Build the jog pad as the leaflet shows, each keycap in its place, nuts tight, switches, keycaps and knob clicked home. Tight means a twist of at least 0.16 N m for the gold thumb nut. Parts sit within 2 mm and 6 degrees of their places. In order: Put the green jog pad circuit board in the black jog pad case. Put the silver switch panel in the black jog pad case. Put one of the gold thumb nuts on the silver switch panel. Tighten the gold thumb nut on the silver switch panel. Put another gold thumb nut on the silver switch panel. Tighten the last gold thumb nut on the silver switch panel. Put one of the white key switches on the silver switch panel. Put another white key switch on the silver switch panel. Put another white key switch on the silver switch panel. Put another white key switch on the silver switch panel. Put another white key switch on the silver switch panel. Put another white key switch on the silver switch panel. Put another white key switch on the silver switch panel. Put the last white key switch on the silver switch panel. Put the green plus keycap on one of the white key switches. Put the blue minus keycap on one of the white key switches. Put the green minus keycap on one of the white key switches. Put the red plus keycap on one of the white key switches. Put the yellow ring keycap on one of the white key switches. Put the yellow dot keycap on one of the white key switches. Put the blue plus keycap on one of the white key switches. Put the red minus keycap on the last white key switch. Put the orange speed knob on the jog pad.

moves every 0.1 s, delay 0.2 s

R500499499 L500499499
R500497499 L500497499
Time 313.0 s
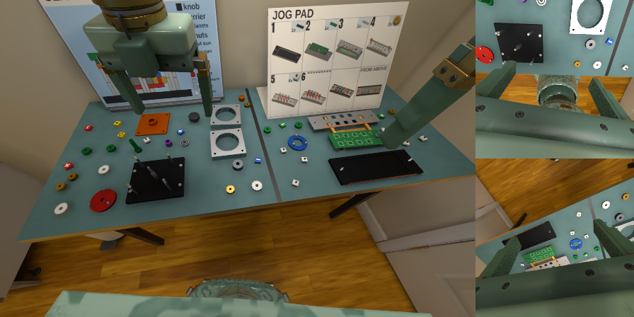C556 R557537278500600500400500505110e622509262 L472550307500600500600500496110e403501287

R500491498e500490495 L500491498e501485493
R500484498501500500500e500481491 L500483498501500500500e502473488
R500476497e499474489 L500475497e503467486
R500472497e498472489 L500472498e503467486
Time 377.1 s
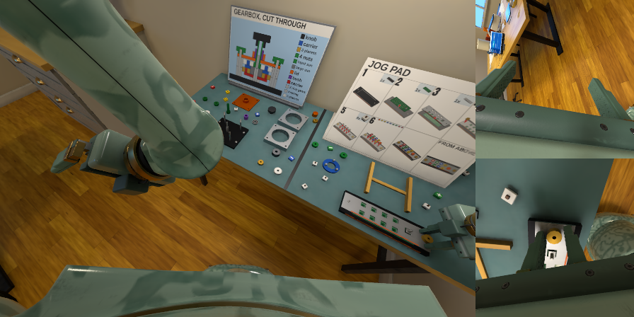C556 R632630267500600500488500401028e637532209 L440567285415553507553583518110e448477282

R500499500500444499500
R500499500500443499500
R500500500501444499500e500499500
R500500500501443500500
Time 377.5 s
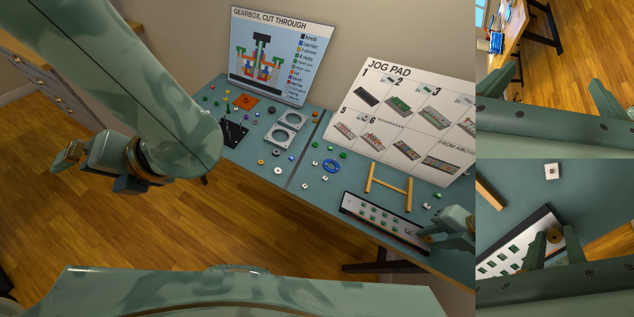C556 R632630267500600500565500424028e637531209 L440567284415553507553583518110e448476282

R500499500500443499500
R500499499500443499500
R499499500501444500500
R500499500501444500500e500499500
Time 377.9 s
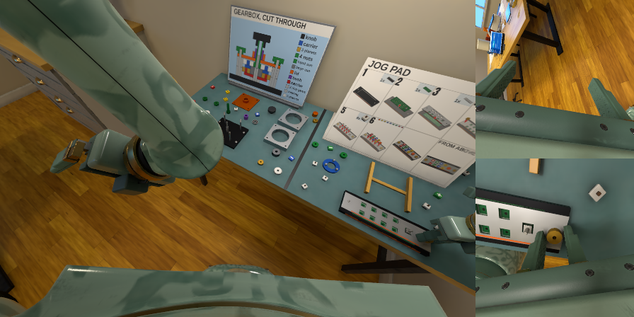C556 R632630267500600500600500497028e637530210 L440567284415553507553583518110e448476282

R500500500501443499500
R500500499500443499500
R499499499500444499500
R500499500500444499500
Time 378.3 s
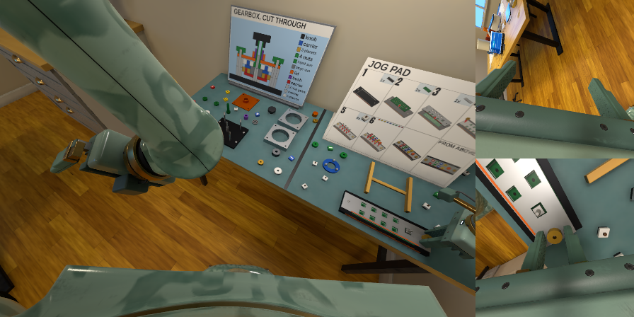C556 R632630267500600500570500572028e637529211 L440567285415553507553583518110e448476282

R500499500501444499500e500499500
R500500500501443500500
R500499500500443500500
R500500499500444499500
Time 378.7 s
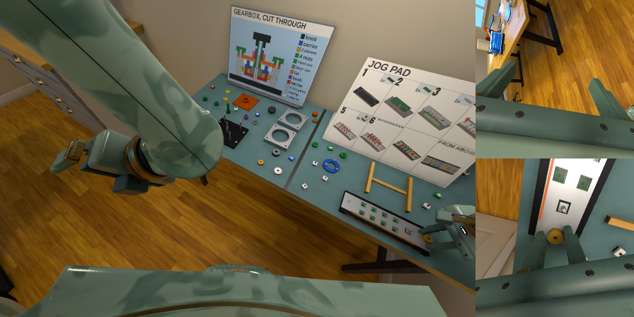C556 R632630267500600500495500600028e637528212 L440567285415553507553583518110e448477282

R500500500500448499500
R500499500500467499500
R500499500500487500500
hold
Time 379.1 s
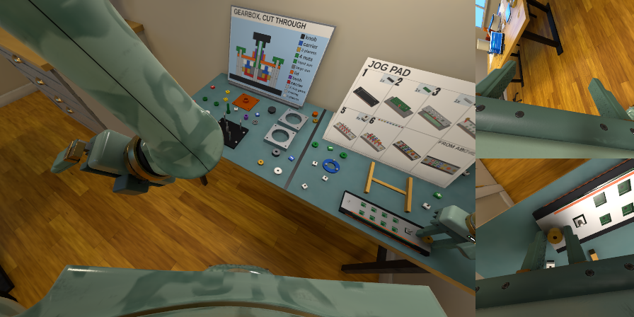C556 R632630267500600500427500568028e637527213 L440567285415553507553583518110e448477282

hold
R499500499500501500493
hold
hold
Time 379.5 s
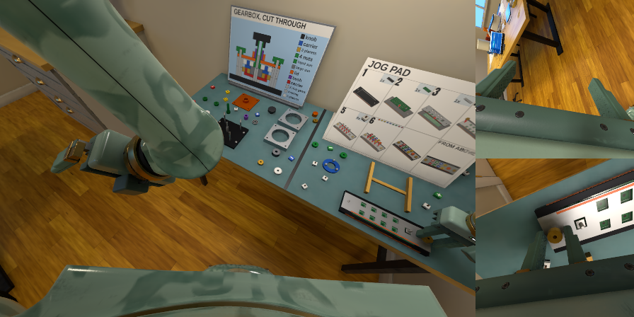C556 R632630267500600500424500565028e637526213 L440567285415553507553583518110e448477282

R500500500500500500493
hold
R500500500500500500493
R500500500500504500500
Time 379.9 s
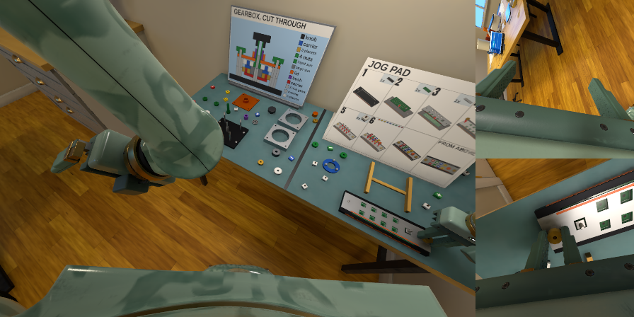C556 R632630267500600500424500565020e637526213 L440567285415553507553583518110e448477282

R500500500500523500500e500504497
R500500500500543500500
R500500500500554501500
R500500500500556501500
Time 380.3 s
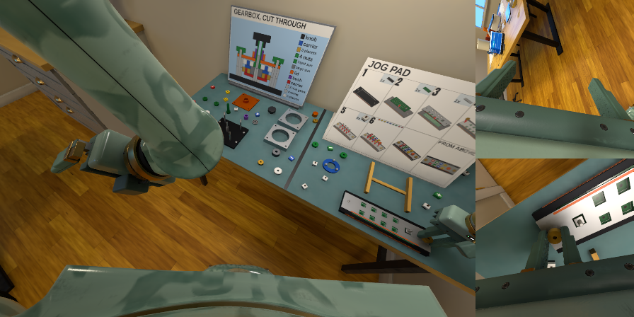C556 R632630267500600500440500580020e637527213 L440567285415553507553583518110e448477282

R500499499500557501500
R500499499500556501500e499505496
R500499499499556501500
R500499499499557501500
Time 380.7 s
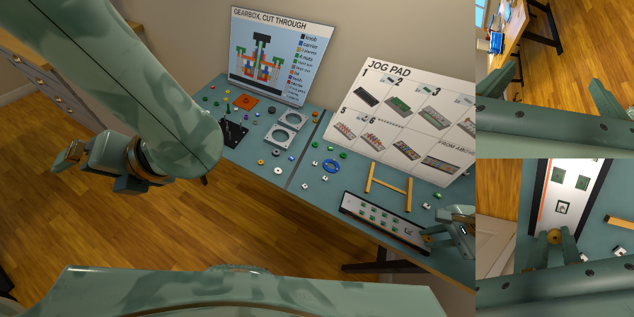C556 R632630267500600500517500599020e637528212 L440567285415553507553583518110e448477282

R500499499499557501500
R500499499500556501500
R500499499500557501500
R500499499499556501500
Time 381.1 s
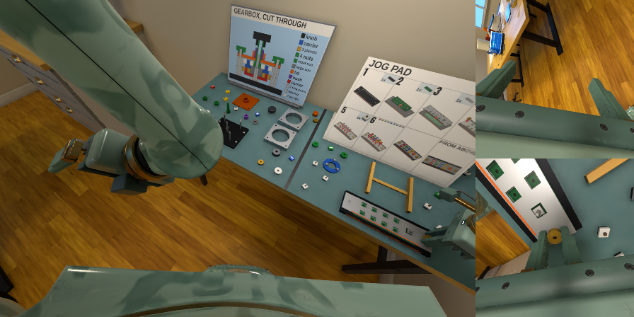C556 R632630266500600500584500554020e637528210 L440566284415553507553583518110e448476281

R500499499499556501500e500505497
R500499499499556501500
R499499499499555501500
R499499499499556501500
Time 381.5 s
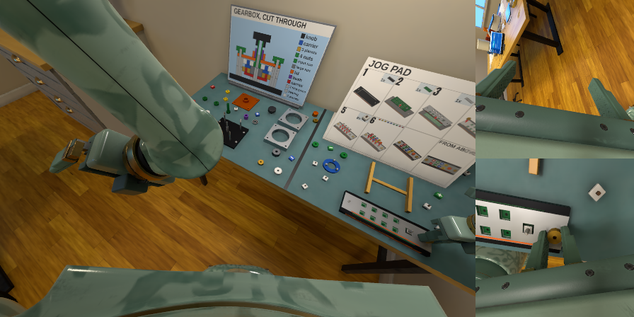C556 R632630267500600500597500476020e637530210 L440567284415553507553583518110e448476281

R499499499499557501500
R499499499500556501500e499506495
R499499499500556501500
R499499499500556501500
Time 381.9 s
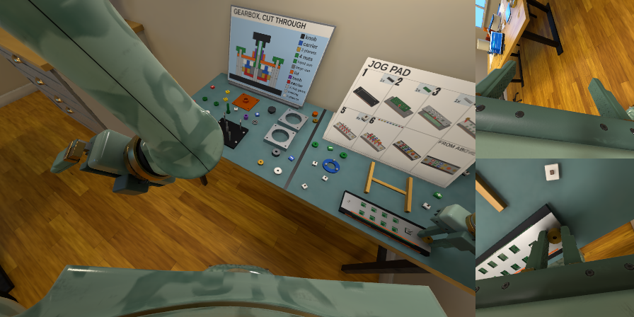C556 R632630267500600500548500412020e637531209 L440567284415553507553583518110e448476282

R499499499500557501500
R499499499500553501500
R499499499500534501500
R499499500500513501500
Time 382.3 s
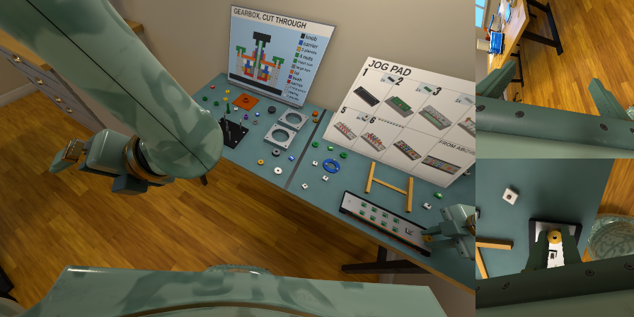C556 R632630266501600500469501405020e637532208 L440566284415553507553583518110e448476281

hold
hold
R499499499500519501500
R499499499500534501500
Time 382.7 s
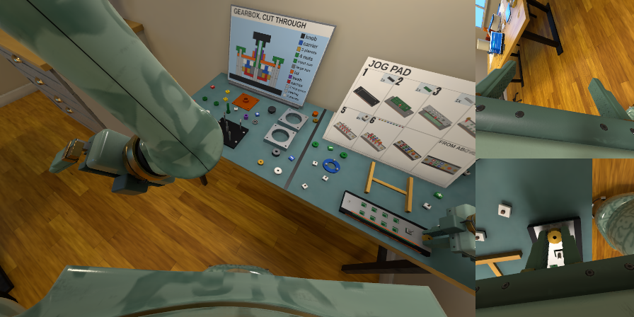C556 R632630266501600500451501413020e637532208 L440566284415553507553583518110e448476281

R500499499500527501500
R500499499499511500504
hold
hold
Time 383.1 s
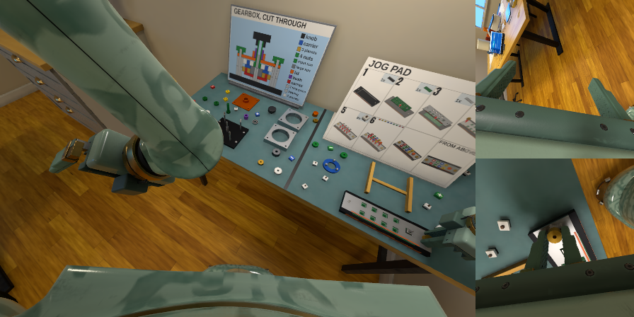C556 R632630266500600501426500433021e637532207 L440566284415553507553583518110e448476281

hold
hold
R500500499500500500510
R500500499500500500507
hold
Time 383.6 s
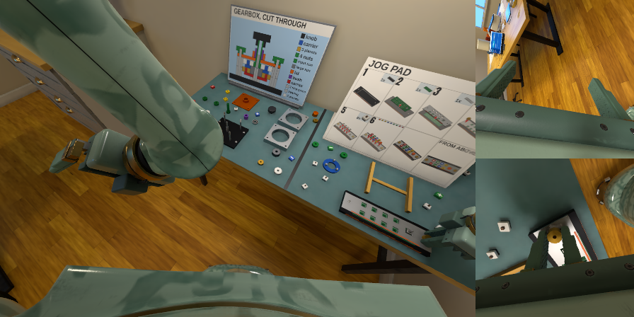C556 R632630266500600500425500434021e637532208 L440566284415553507553583518110e448476281

R500499500
hold
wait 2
R500488500500500500506e498501490
R497476501500499500500e497498487
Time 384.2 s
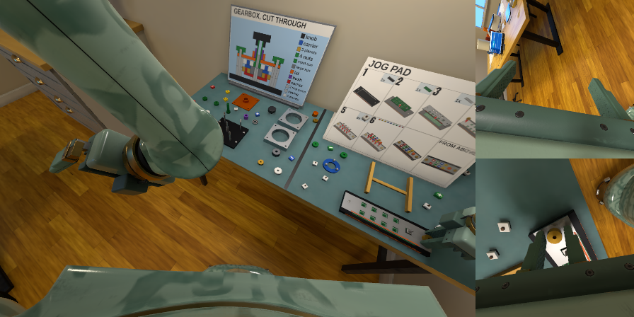C556 R632630266500600500425500434028e637532208 L440566284415553507553583518110e448476281

R483476509500494500500
R468484517500487500500
R458491524500483500500
R455496526500483500500
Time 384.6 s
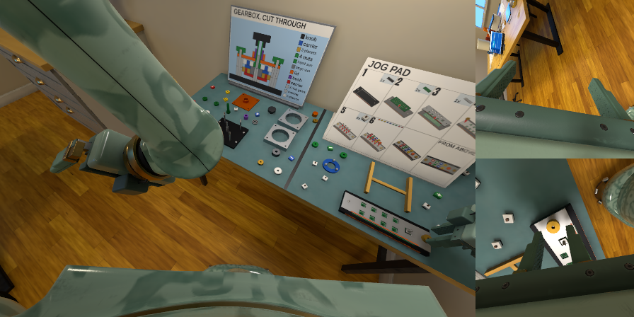C556 R630623268500600500427500431034e636532205 L440567285415553507553583518110e448477282

R452498526500483500500
R452499526500483500500
R453500526500482500500
R453500526500482501500
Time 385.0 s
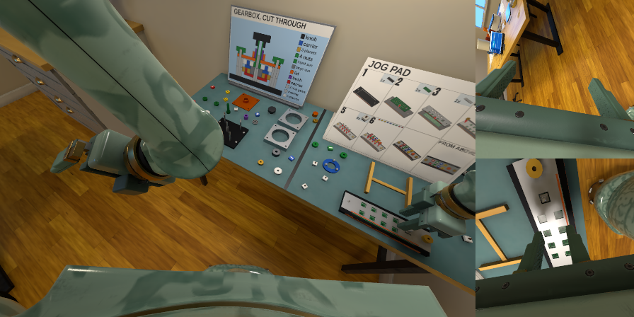C556 R611621279501600500446501416034e638536219 L440567285415553507553583518110e448476282

R453499526500483501500
R454499527500483500500e488512553
R453499527500483500500e484510554
R455499526500483500500e480509551
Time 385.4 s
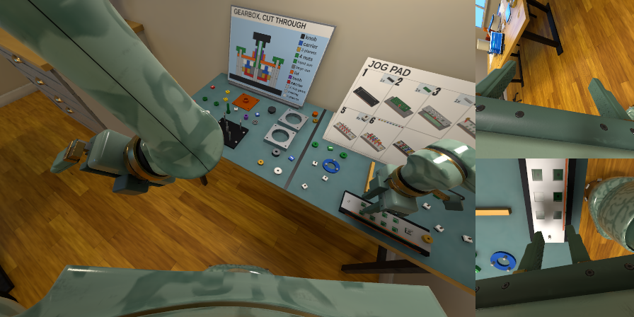C556 R591621290500600500470500405034e637543239 L440567284415553507553583518110e448476282

R464500520500486500500e482507539
R474499514501490500500
R487499506
hold
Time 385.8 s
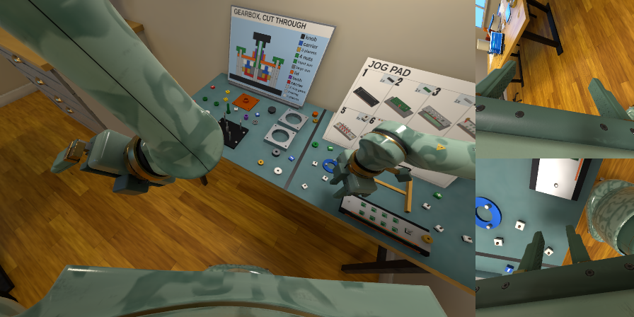C556 R573621301500600499493500400034e629547260 L440567285415553507553583518110e448477281

R500500500500500501500
hold
hold
hold
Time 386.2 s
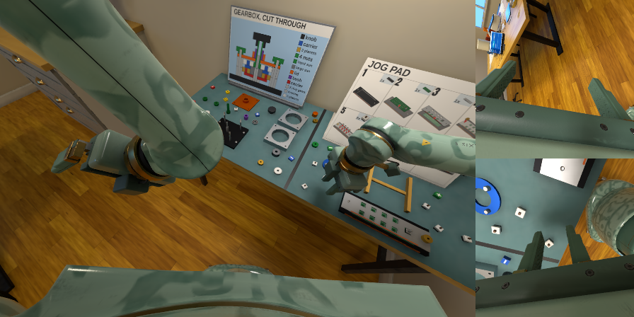C556 R569621303500600500497500400034e627547263 L440567285415553507553583518110e448477282

B501501500
B504504501
B508508501
B511511500
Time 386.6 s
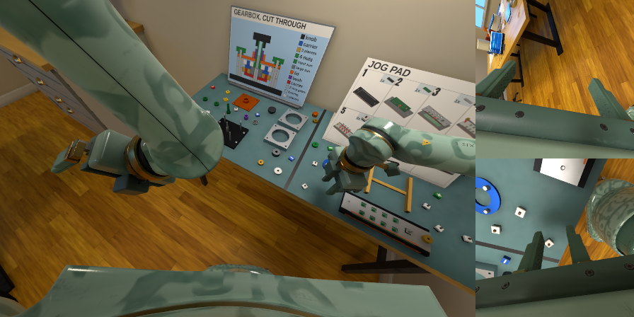C556 R569621303500600500497500400034e627547263 L440567285415553507553583518110e448477282

B513513500
B516516500
B519519501
B521522501
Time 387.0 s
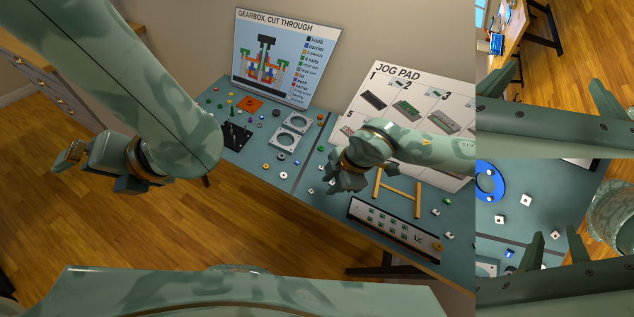C556 R569621303500600500497500400034e628547262 L440567285415553507553583518110e449477281

B523524501
B525525500
B527527500
B528528501
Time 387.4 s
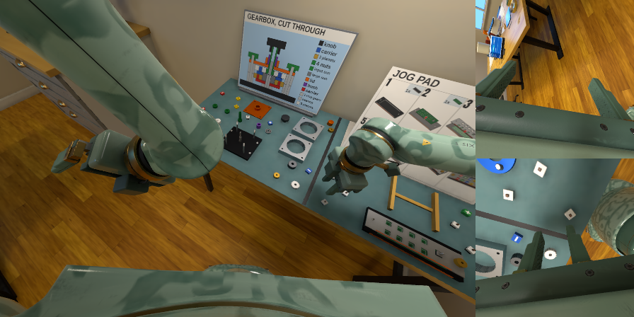C556 R570621303500600500497500400034e629547262 L440567285415553507553583518110e449477280

B529529501
B530530501
B530530501
B530531501
